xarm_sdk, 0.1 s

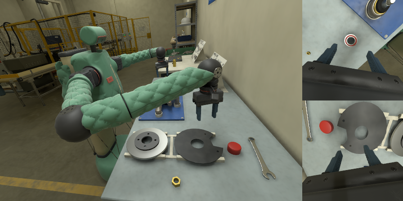R 820 -431 165, 1 -1 -100, -94 -34 -1, 60. L 525 261 151, 1 0 -100, -89 -45 0, 82. Base. Camera 729 -973 535, -24 86 -45, 97 21 -12
right.set_servo_cartesian([819.9, -430.6, 165.1, -179.7, -0.7, -70.1])
right.set_gripper_position(461)
left.set_servo_cartesian([525.0, 260.6, 150.8, -179.7, -0.1, -63.2])
left.set_gripper_position(637)
base.move(0.0, 0.0, 0.0)

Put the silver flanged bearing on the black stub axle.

right.set_servo_cartesian([820.1, -430.5, 165.1, -179.8, -0.7, -70.1])
left.set_servo_cartesian([523.3, 269.1, 117.0, -179.7, 0.0, -63.3])
base.move(0.1, 0.0, 0.0)
